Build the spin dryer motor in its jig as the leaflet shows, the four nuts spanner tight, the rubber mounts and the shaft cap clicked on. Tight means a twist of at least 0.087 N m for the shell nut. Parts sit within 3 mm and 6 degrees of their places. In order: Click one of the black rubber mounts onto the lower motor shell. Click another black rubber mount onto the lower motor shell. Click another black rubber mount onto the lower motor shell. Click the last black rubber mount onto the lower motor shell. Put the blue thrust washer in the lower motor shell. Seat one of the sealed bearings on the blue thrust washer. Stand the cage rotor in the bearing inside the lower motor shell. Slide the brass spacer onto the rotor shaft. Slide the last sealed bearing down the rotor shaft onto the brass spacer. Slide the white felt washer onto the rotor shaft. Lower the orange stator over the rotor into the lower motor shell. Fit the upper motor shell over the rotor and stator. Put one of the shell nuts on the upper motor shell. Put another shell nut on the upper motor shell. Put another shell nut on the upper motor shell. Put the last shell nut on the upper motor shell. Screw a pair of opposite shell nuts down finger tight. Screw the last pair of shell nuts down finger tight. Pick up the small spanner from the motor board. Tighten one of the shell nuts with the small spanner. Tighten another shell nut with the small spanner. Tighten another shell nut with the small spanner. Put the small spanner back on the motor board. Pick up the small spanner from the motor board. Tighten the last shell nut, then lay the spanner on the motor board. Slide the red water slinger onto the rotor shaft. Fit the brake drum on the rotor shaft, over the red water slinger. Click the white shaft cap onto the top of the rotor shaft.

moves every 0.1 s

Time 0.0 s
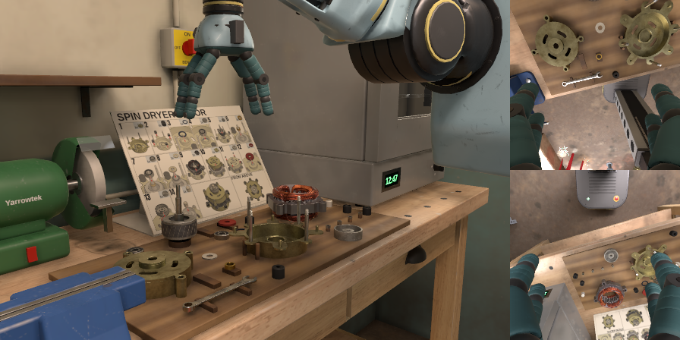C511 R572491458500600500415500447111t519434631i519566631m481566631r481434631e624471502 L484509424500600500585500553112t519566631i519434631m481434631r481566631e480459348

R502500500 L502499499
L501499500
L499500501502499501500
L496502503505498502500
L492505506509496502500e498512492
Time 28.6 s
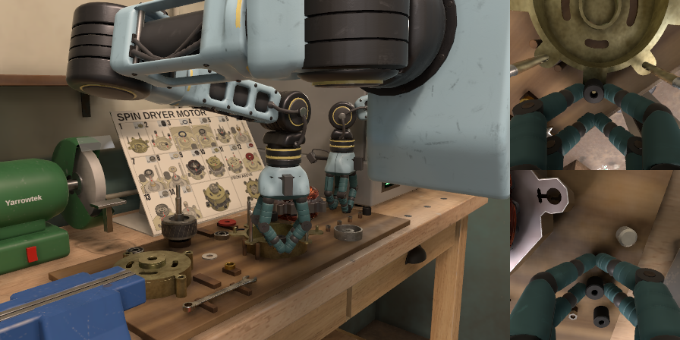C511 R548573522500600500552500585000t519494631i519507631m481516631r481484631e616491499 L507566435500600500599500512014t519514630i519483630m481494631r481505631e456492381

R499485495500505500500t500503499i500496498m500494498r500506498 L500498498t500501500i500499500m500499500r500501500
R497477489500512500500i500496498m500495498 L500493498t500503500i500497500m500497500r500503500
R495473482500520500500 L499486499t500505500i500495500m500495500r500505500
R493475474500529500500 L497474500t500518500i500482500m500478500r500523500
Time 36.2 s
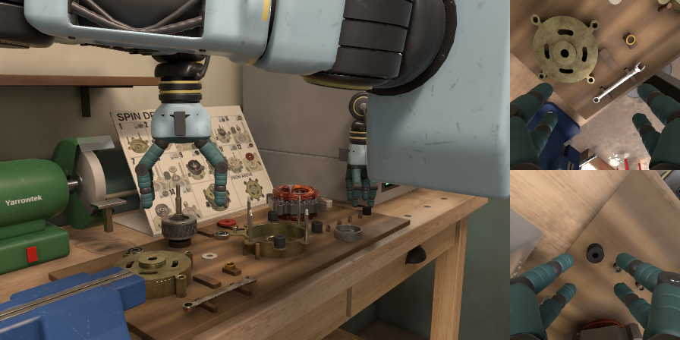C511 R559567516501600500498500400042t519470631i519529631m481529631r481471631e628491493 L470539410500600500599500511087t518552631i519449631m481449631r481551631e447482337

R498511498501500501500
R498515498t500505500i500495500r500504500
R499515499t500505500i500495500m500495500r500504500
R500510499t500505500i500495500m500495500r500504500
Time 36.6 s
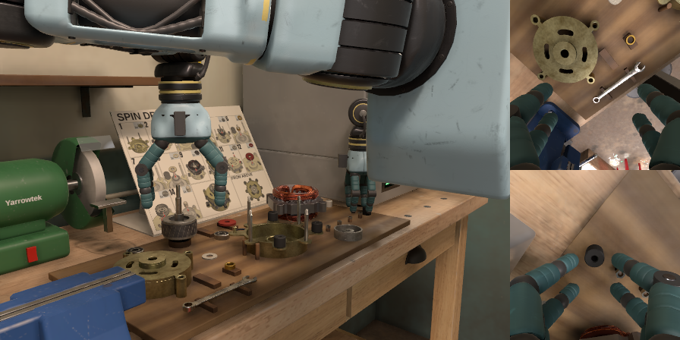C511 R558572516500600500498500400031t519476631i519524631m481524631r481475631e627492494 L470540410500600500599500511087t518552631i519449631m481449631r481551631e447482337

R501505499t500505500i500495500r500504500
Rt500505500i500495500m500496500r500504500
Rt500505500i500495500m500496500r500504500
Rt500505500i500495500m500496500r500504500
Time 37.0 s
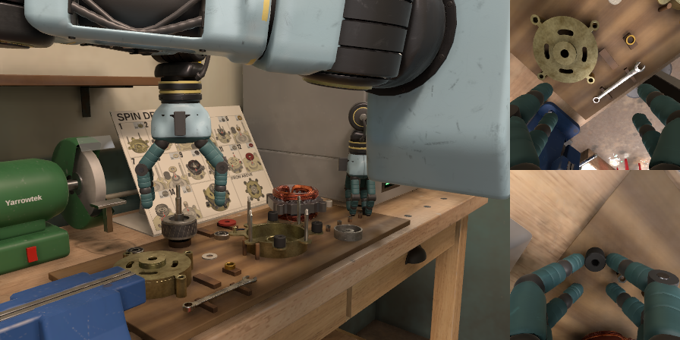C511 R558573516500600500498500400020t519483631i519518631m481519631r481479631e627492494 L470539410500600500599500511087t518552631i519449631m481449631r481551631e447482337

Rt500505500i500495500m500496500r500504500
Rt500500499i500500499m500496501r500504501
Rt500499499i500500499m500496500r500504500
Rm500495500r500504500
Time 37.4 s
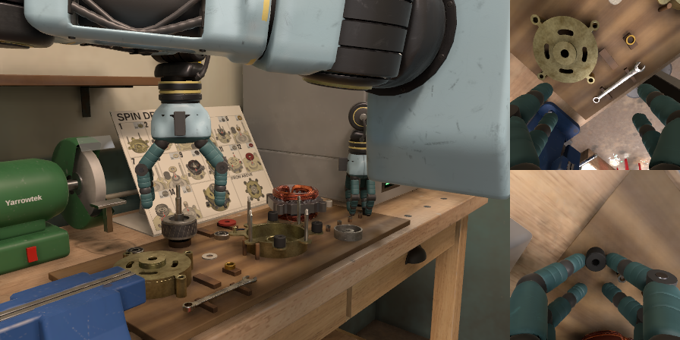C511 R558573516500600500498500400019t519483631i519519631m481515631r481484631e627492494 L470540410500600500599500511087t518552631i519449631m481449631r481551631e447482337

Rm500494500r500505500
Rr500505500
Rm500495500r500505500
Rm500495500r500505500
